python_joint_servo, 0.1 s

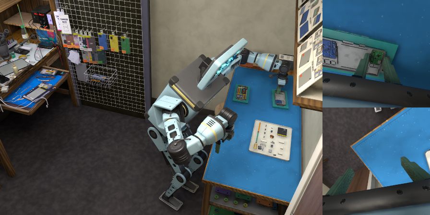R joints 131 51 -76 124 -70 105 -104, 389 -212 1057, 0 0 -100, 0 100 0, 110. L joints 102 92 -78 81 91 -86 14, 384 671 891, 1 0 -100, -42 91 0, 32. Torso joints 388. Base. Camera 850 -1358 2329, -47 60 -65, 79 61 0
right.servo_j([2.288, 0.890, -1.333, 2.161, -1.216, 1.825, -1.808])
right.gripper.move(0.110)
left.servo_j([1.776, 1.604, -1.356, 1.419, 1.593, -1.493, 0.245])
left.gripper.move(0.032)
torso.move(0.388)
base.move(0.000, 0.000, 0.000)

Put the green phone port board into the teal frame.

left.gripper.move(0.040)
